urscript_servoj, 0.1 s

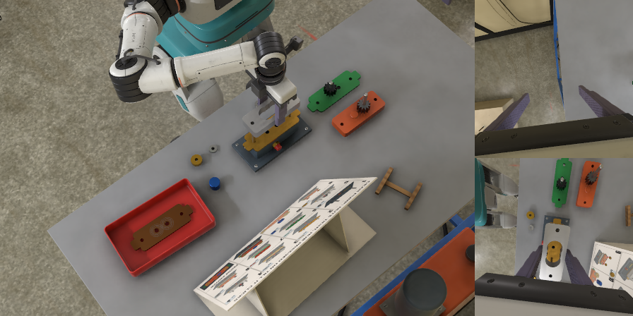R joints 121 39 -99 99 -65 97 -28, 436 -175 1063, 0 0 -100, 100 -5 0, 56. L joints -35 134 26 72 129 -86 4, 494 453 1059, 0 0 -100, 0 -100 0, 128. Torso joints 329. Base. Camera 1082 -727 2562, -36 24 -90, 65 76 -6
servoj([2.1083, 0.6808, -1.7358, 1.7269, -1.1328, 1.6857, -0.4835]) # right
rq_move(144) # right
servoj([-0.6111, 2.3449, 0.4505, 1.2514, 2.2484, -1.5015, 0.0657]) # left
rq_move(0) # left
set_torso([0.329])
set_base([0.000, 0.000, 0.0000])

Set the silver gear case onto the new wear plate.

servoj([2.1048, 0.6829, -1.7364, 1.7330, -1.1356, 1.6819, -0.4804]) # right
rq_move(164) # right
servoj([-0.6103, 2.3441, 0.4502, 1.2524, 2.2480, -1.5012, 0.0659]) # left
set_base([0.000, 0.000, -0.0002])
